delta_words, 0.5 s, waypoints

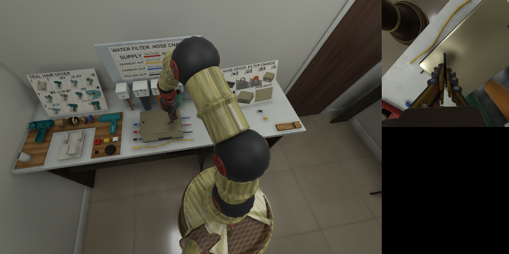R -112 835 562, 1 100 0, -85 1 53, 4. Head -32 59. Camera 993, 0 86 51, 100 0 0

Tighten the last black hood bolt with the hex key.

R left 15 down 2 away 21 cw 36 tipleft 1 close 4
